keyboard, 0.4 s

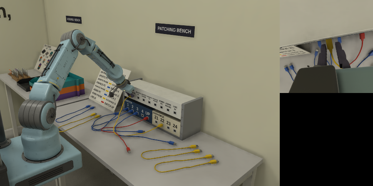R -65 541 1499, 42 83 36, 65 0 -76, 22. Base. Camera 1446, 0 33 94, 100 0 0

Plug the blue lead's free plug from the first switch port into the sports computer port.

> a11 r17 s3 e1
